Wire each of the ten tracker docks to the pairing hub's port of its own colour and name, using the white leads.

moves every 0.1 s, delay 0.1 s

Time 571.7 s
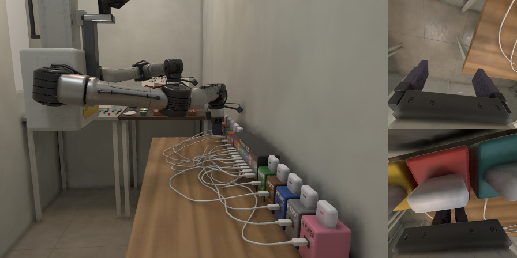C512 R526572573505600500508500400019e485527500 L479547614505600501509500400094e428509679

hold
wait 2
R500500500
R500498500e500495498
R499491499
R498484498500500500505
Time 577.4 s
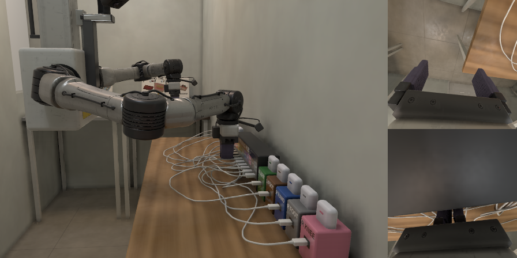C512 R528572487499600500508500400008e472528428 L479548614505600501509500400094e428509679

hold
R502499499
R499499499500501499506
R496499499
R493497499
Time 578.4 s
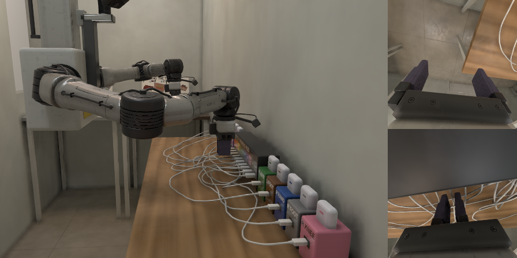C512 R525569487500600500508500400014e471527426 L479547614505600501509500400094e428509679

hold
hold
hold
R500495493500500500516
R501490485
R502484476500500499500
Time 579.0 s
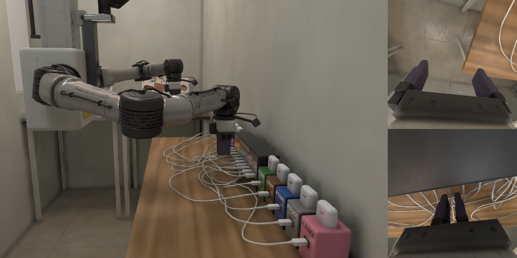C512 R525567484500600500508500400017e469526424 L479547614505600501509500400094e428509679

R503480469
R504478459500500499500
R505480451500500499500e481487477
R505487446500500499500e478489476
R504493444500500499500
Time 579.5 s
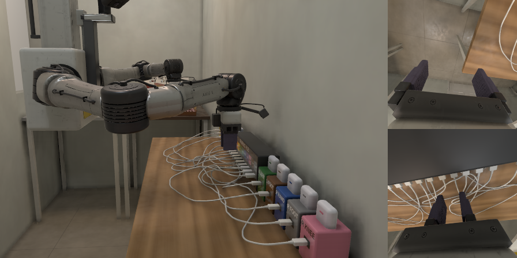C512 R527557462502600500508500400030e461520413 L479547614505600501509500400094e428509679

R503499444
R504501444500500499500
R506501444
R508503445499500499500
R511508450499500499500
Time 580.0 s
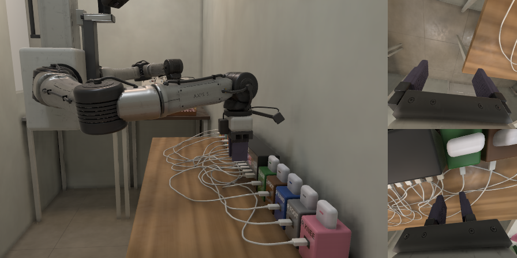C512 R530557432503600500508500400030e452520405 L479547614505600501509500400094e428508679

R513513456e498499499
R511516466500500499500
R507516474
R504513484500500499500
R502507491
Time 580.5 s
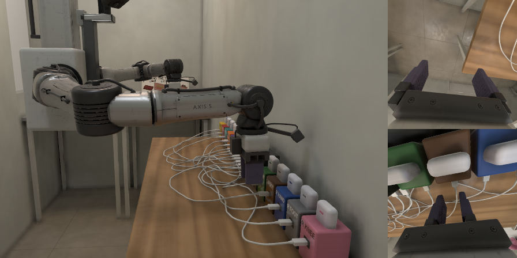C512 R535565415505600501508500400030e452521405 L479547614505600501509500400094e428509679

R501503497
hold
hold
R500500500
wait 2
R504504501
R508509501
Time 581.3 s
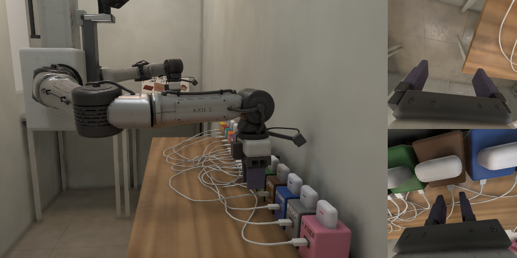C512 R535566414505600500508500400030e452522406 L479547614505600501509500400094e428509679

R508513501
R505513501
R502511501
R501507500
hold
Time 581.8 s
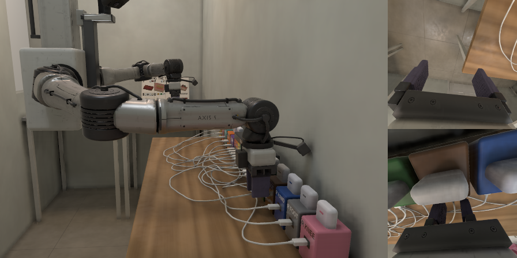C512 R538572414505600500508500400030e454524408 L479547614505600501509500400094e428509679

hold
R500500500499500500470
hold
R500500500500500500500
hold
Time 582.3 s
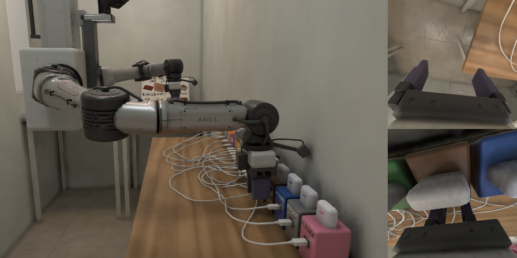C512 R538572414505600499508499400030e455524408 L479547614505600501509500400094e428509679

hold
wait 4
R500500500
hold
hold
hold
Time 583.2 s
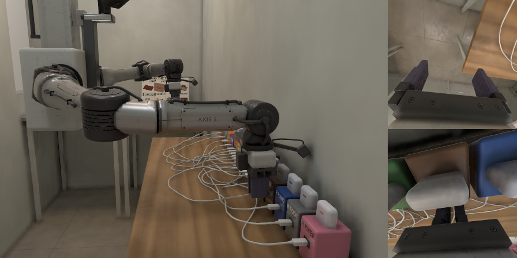C512 R538572414505600500508499400012e455524408 L479547614505600501509500400094e428509679

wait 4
R501500500
R504499500
R507499501
R509498501
R510498501
R511498500
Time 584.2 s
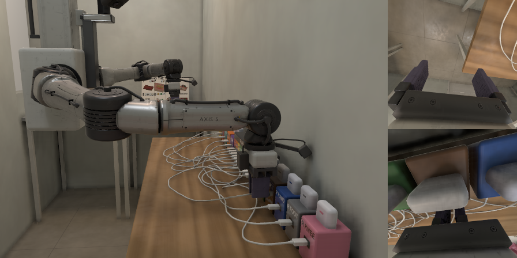C512 R539572414503600500508500400012e456524410 L478548614505600501508500400094e428509679

R510498500
R505499500
R500501500
R499501500
hold
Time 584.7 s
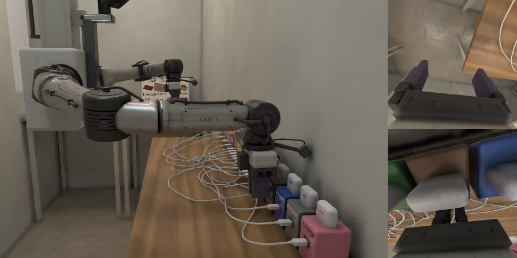C512 R539572414505600500508499400012e455524408 L479547614505600501509500400094e428509679

hold
hold
R499500500500500500515
R499500500500500500508
hold
hold
